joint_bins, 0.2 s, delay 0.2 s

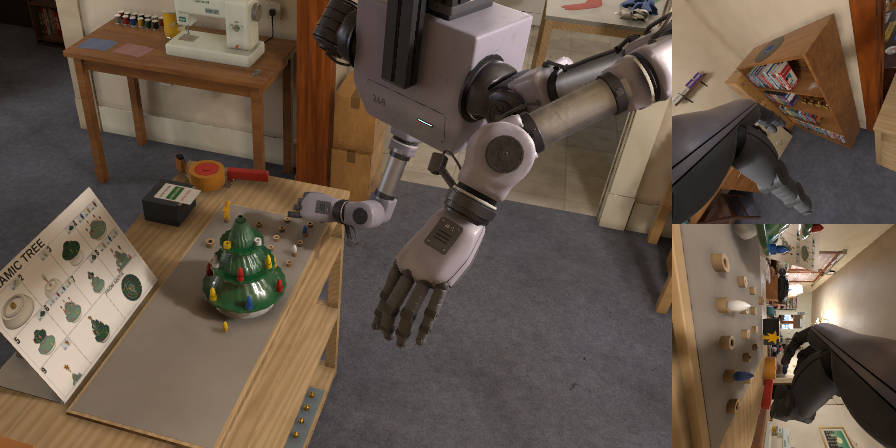R joints -50 -2 74 -101 -71 101, -12 -397 948, -28 -80 -53, 82 -49 30, 16, tips 15 25 109, 23 67 110, 5 44 74, -11 40 66, -27 37 59. L joints -5 128 127 86 -36 54, 488 386 1466, 0 0 -100, -100 0 0, 96, tips 15 12 123, 26 -105 124, 5 -106 125, -16 -106 122, -40 -102 103. Torso joints 802. Base. Camera 1029 775 2083, -57 -57 -60, -73 69 4

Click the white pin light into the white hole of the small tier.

127 128 132 130 129 125 42 128 128 128 128 128 128 128 128 128 128 128 128 128 128 128 128 128 128 128 128 128 255 128 128 128 128 128 128 128 128 128 128 128 128 128 128 128 128 128 128 128
